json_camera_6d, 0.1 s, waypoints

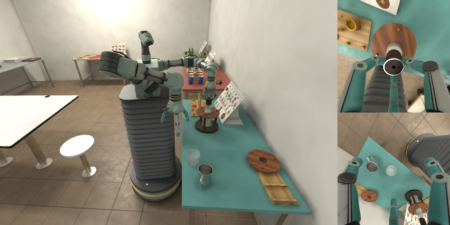R 38 64 862, 4 86 50, -8 -50 86, 142, tips 0 -82 147, 71 41 147, -71 41 147. L 333 -121 1325, 4 86 51, 70 34 -63, 42, tips 0 29 146, 25 -14 146, -26 -14 146. Base. Camera 867, -4 -86 -50
{"right": {"position": [0.038, 0.064, 0.862], "rotation": [-0.996, 0.074, -0.050, -0.080, -0.500, 0.862], "gripper": 0.142, "thumb": [0.000, -0.082, 0.147], "index": [0.071, 0.041, 0.147], "middle": [-0.071, 0.041, 0.147]}, "left": {"position": [0.333, -0.121, 1.325], "rotation": [0.712, -0.380, 0.591, 0.701, 0.337, -0.628], "gripper": 0.042, "thumb": [0.000, 0.029, 0.146], "index": [0.025, -0.014, 0.146], "middle": [-0.026, -0.014, 0.146]}, "base": [0.000, 0.000, 0.000]}

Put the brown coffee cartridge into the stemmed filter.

{"right": {"position": [0.038, 0.064, 0.861], "rotation": [-0.996, 0.073, -0.050, -0.081, -0.503, 0.860], "gripper": 0.142, "thumb": [0.000, -0.082, 0.147], "index": [0.071, 0.041, 0.147], "middle": [-0.071, 0.041, 0.147]}, "left": {"position": [0.335, -0.106, 1.334], "rotation": [0.717, -0.380, 0.584, 0.696, 0.345, -0.629], "gripper": 0.027, "thumb": [0.000, 0.018, 0.142], "index": [0.012, -0.005, 0.141], "middle": [-0.012, -0.005, 0.140]}, "base": [0.000, 0.000, 0.001]}
